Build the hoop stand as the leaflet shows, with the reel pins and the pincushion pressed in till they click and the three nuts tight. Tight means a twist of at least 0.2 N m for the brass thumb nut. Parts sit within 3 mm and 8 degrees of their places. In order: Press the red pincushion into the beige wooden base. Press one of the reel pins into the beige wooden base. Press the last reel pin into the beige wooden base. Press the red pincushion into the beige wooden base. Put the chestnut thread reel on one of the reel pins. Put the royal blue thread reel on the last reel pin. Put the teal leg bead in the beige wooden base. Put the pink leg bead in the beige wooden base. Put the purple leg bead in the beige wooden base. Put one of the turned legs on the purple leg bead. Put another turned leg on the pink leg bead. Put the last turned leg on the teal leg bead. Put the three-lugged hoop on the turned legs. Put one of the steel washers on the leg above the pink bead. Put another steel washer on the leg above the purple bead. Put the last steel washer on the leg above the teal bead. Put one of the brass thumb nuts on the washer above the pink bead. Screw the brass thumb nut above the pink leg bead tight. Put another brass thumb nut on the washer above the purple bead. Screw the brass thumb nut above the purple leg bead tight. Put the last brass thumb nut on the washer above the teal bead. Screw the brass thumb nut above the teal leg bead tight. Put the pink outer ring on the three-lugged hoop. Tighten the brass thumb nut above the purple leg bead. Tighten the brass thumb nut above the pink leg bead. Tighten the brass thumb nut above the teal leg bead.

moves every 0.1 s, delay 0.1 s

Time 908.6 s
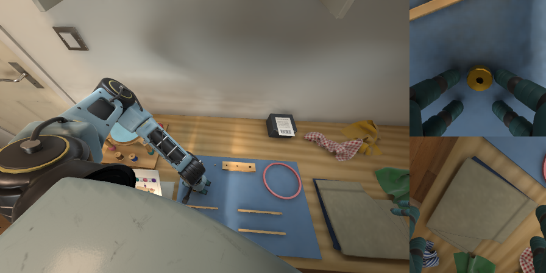C557 R635605250500600500449500586112t519434631i519566631m481566631r481434631e614546176 L491670297503600508409500542030t519523631i519476631m481478630r481522630e436572327 E529557

Lt500495499i500507498m500506499r500494499
Lt500496499i500506499m500505499r500495499
Lt500496499
Lm500503500r500497500
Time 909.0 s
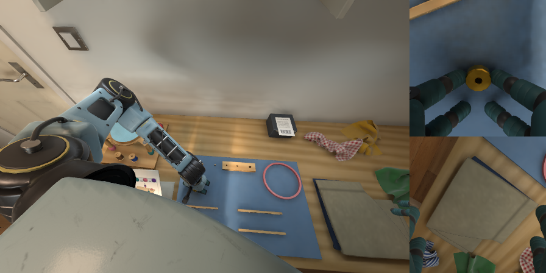C557 R635605250500600500449500586112t519434631i519566631m481566631r481434631e614546176 L491671297503600509409499542021t519519630i519482630m481486629r481515629e436572327 E529557

Lt500496499i500506499
hold
Lt500495500m500501500r500499500
Lm500501500r500499500
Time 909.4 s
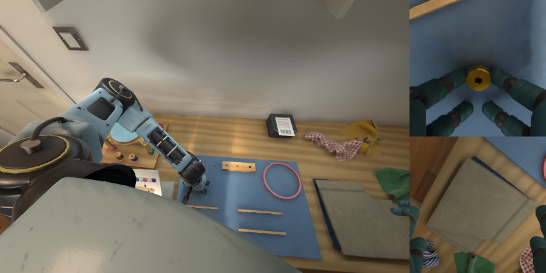C557 R635605250500600500449500586112t519434631i519566631m481566631r481434631e614546176 L491670297503600508409500542021t519519630i519482630m481488629r481512629e436572327 E529557

hold
L499500500
hold
Li500507498r500499500
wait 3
L500499499
L500497500
